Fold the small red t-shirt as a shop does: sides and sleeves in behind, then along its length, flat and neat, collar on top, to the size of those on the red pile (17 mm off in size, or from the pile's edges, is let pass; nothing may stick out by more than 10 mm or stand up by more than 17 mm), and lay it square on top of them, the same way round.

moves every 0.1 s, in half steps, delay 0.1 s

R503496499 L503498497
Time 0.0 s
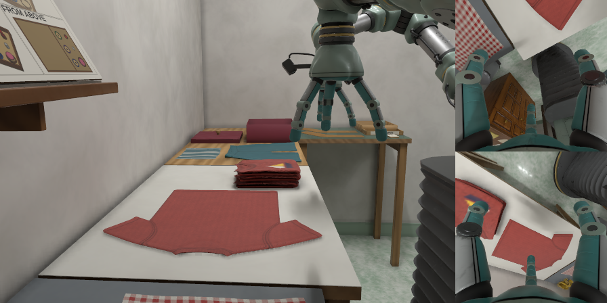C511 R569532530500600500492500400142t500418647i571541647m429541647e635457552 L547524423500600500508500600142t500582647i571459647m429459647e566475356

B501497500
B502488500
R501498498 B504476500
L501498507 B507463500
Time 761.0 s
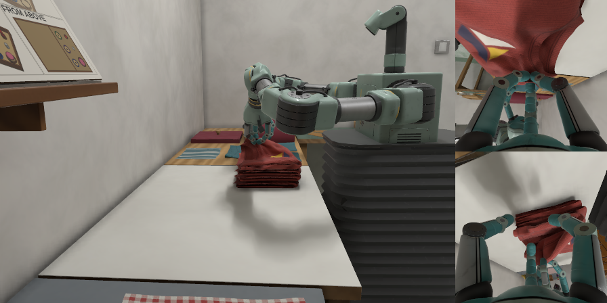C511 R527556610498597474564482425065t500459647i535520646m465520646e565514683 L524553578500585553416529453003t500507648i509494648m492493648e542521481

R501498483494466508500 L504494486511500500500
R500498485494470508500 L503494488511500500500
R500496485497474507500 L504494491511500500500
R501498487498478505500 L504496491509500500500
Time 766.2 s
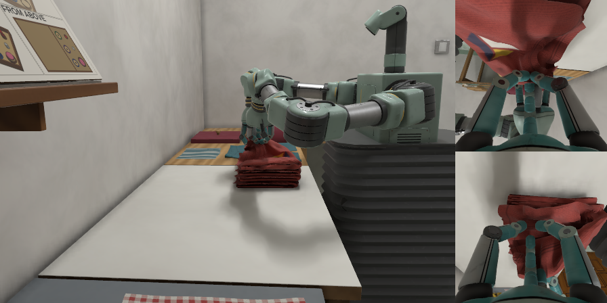C511 R523563591501600494584496446023t500483647i515509647m479511648e550512659 L525552574500579562416534458002t500507648i509494648m493493648e545527474

R512496508m498509501
Rm502508500
Rm504507500
Rm506506499
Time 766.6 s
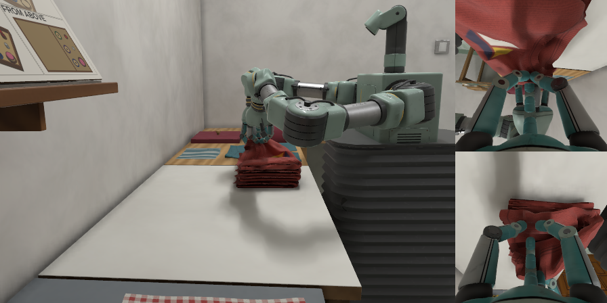C511 R523563592500600496585498447024t500483647i515509647m477512648e550511660 L525552575501579562416534458002t500506648i509494648m493492648e545526475

Rm507505499
Rm507504499
R511498496501494503500m507504499
hold
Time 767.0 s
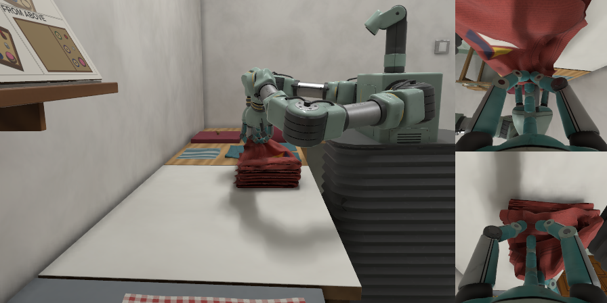C511 R523563593500600496585498447020t500483647i515509647m483510647e550511660 L525552575501579562416534458002t500506648i509494648m493492648e545526475

Rm505505500
R509498495
hold
Rm499505500
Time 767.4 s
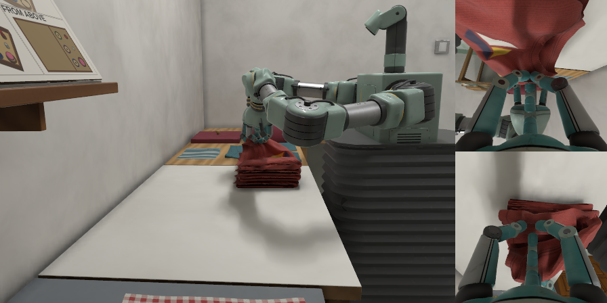C511 R524563592500600496585498448017t500483647i515509647m490511646e550511660 L525552574500579562416534457002t500507648i509494648m493493648e545526475

hold
Rm497504500
R505496498497498501500t500497500i502501500m492506501
R502494505491496500500m491506501e506522516 L498496504502498501500
R497494512485496500500m490506502
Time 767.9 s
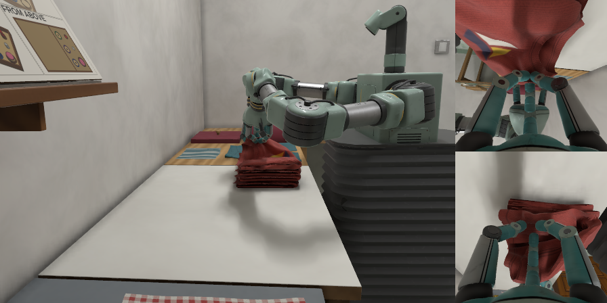C511 R524563593499600496586499448019t500481647i516509647m489512645e550511660 L524552574500579562416534457002t500507648i509494648m493493648e545526475

R494492513480496500500m491505502 L501498503504498502500
R492492512478498501500m492503501 L506498501
R493494510475500502500m495501501 L512498499504498502500
R494496508475500502500m498496500 L513498495t500476484i471517477m528519476
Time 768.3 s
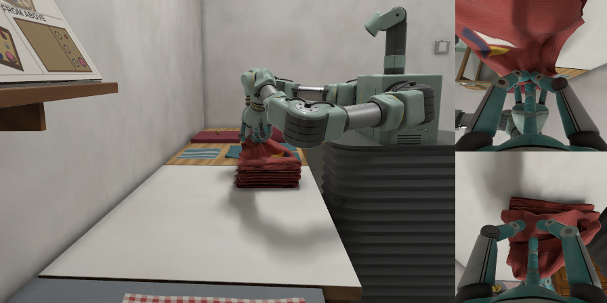C511 R523563594499599484586493450028t500480647i517510647m479516647e553517666 L525551575499578563416534457002t500507648i509494648m493493648e545527474

R496498505473500501500m503494500 L514498493504500500500t500482489i478513485m521515484
R497498501471500500500 L516498494504500500500t500486493i484510490m516512489
R501498494471500500500 L514498493506500501500
R501498487471500500500m502498499 L514498493
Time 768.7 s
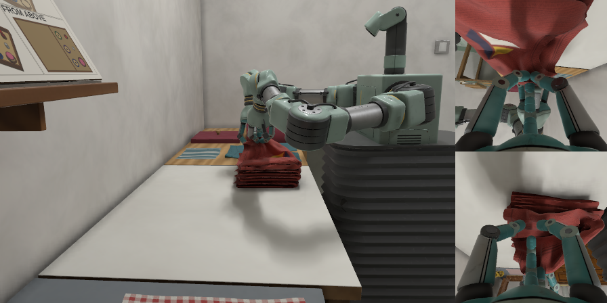C511 R522563594499595470586486452024t500480647i517510647m482511647e556523671 L526551574499576565417535457003t500507648i509494648m492493648e546528472

R502498481473500501500 L513498495504500500500
R501498478476500500500 L513498495504500500500
R501498478480500500500 L511498496
R499498482485500500500 L509498495
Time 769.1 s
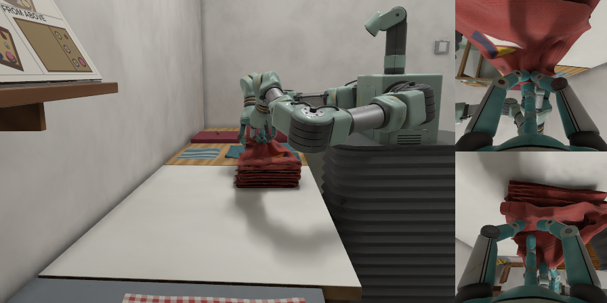C511 R522563591499591459587480454023t500480647i517510647m483510646e557528673 L528551573499575566417536458003t500507648i509494648m492493648e547529470

R501498487
hold
hold
hold
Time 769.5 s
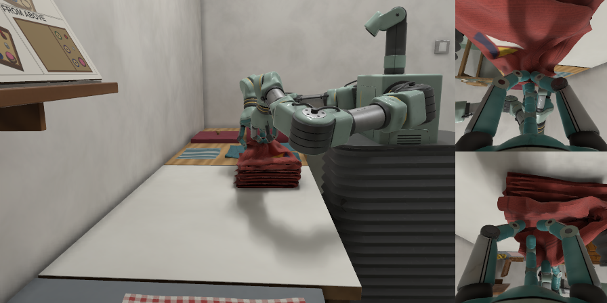C511 R522563589499589454587478455023t500480647i517510647m483510646e558531673 L528551573499574567417536458003t500507648i509494648m492493648e548530470

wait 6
R501498498
R500500496
R499502493
R497504492498502499500
R498506490
R496508489
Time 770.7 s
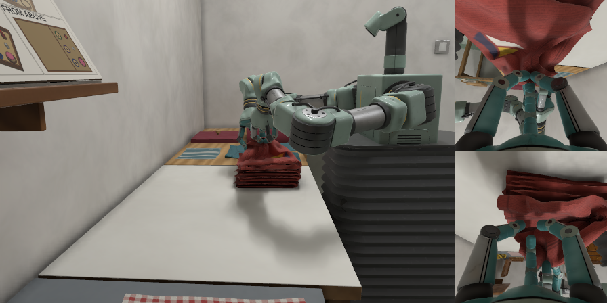C511 R521563588499589454586477455023t500480647i517510647m483510646e557531672 L528551573499574567417536458003t500507648i509494648m492493648e548530469

R498510490498502499500
R498510490
R501510494500504500500
R500510496
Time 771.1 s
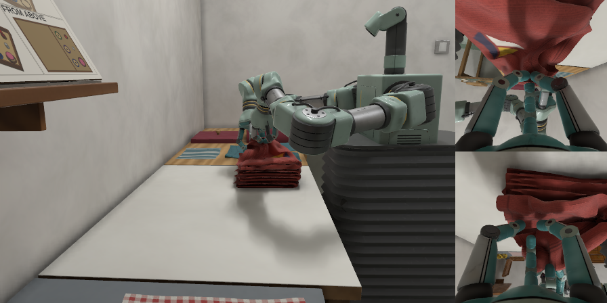C511 R520565587499588453586476454023t500480647i517510647m483510646e557533671 L528551573499574567417536458003t500507648i509494648m492493648e548530470

R502512496
R502512496
R503512497
R503512499
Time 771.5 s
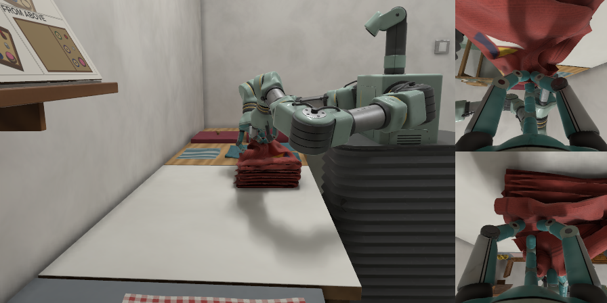C511 R520567586498588453585477453023t500480647i517510647m483510646e557535671 L529551573499574567417536458003t500507648i509494648m492493648e548530470

R503510499
R502508501
hold
Ri501501500
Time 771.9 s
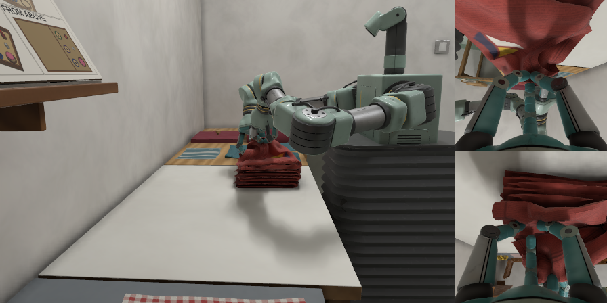C511 R520569586498588453585477453023t500480647i516509646m483510646e557536671 L529551573499574567417536458003t500507648i509494648m492493648e548530470

R503502499
L502498501
R503502499i502500500
R503498499i502500501
hold
Ri502500501
Rt500499501
Ri502500501
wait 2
Rt500499500
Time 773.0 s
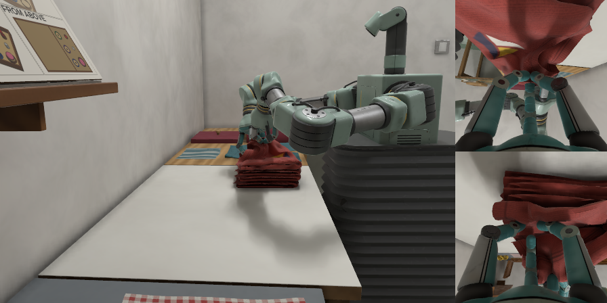C511 R520569586498588453585477453023t500480647i517510647m483510646e557536671 L529551573499574567417536458003t500507648i509494648m492493648e548530470

R502500496
R502500495
R501500492i502501501
R502502490498498499500t500498500i502501501
R500502489
R501502487
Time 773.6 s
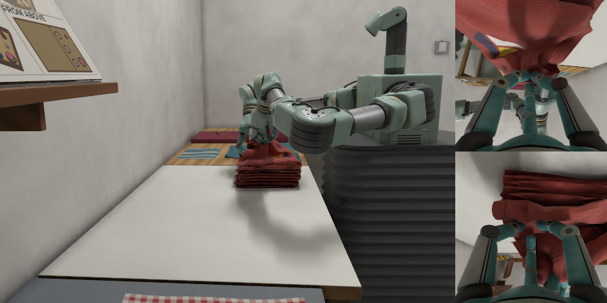C511 R520569585498588453585477453024t500480646i517509647m483510646e557536670 L529551573499574567417536458003t500507648i509494648m492493648e548530470

R501500487t500499501
R501502487
R501500487
R501502487i502502501
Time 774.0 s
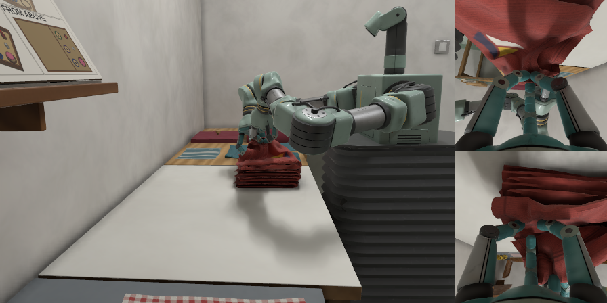C511 R520569584499588453586476454024t500480647i518509647m483510646e556536669 L529551573499574567417536458003t500507648i509494648m492493648e548530470

hold
R502502490t500500501
hold
hold
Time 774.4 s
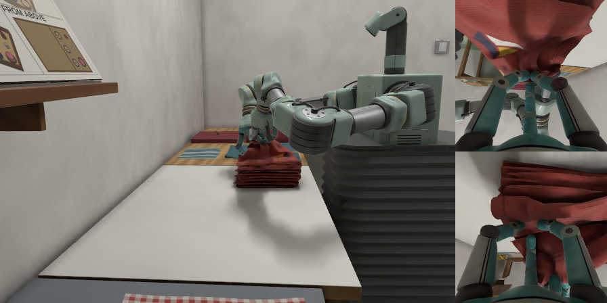C511 R520569583499588453586476454024t500480647i518510647m483510646e555536668 L529551573499574567417536458003t500507648i509494648m492493648e548530470

Rt500499500
hold
Ri501502500
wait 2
R504496495501502498500i501501501
R504492495
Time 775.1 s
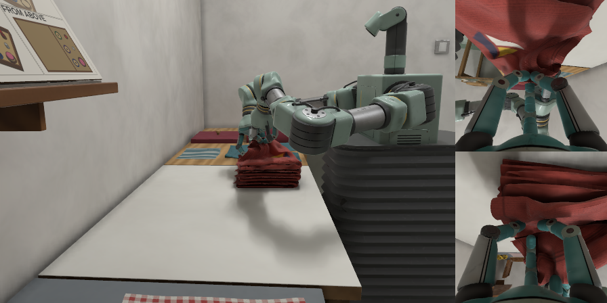C511 R520569582499588453585476454024t500480647i518510646m483510646e555536668 L529551573499574567417536458003t500507648i509494648m492493648e548530470

R504486495
R503482499
R502478505
R502476510i499499500
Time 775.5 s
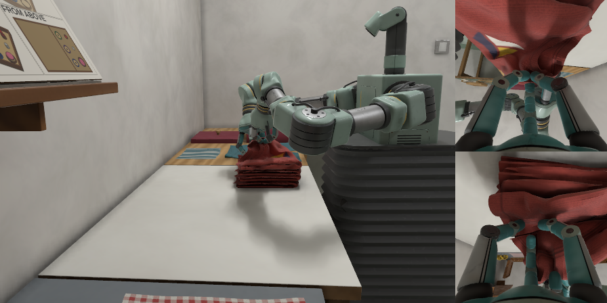C511 R520567582499588453585476453025t500480647i519511647m483510646e555535668 L528551573499574567417536458003t500507648i509494648m492493648e548530470

R504474515
R504474519t500501499
R506478525
R507480527
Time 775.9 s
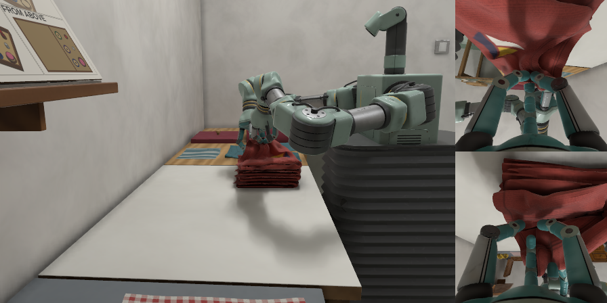C511 R520564584499588453585476453024t500480646i518510647m483510646e555532669 L529551573499574567417536458003t500507648i509494648m492493648e548530470

R508484530
R511486534
R512490538
R514490537
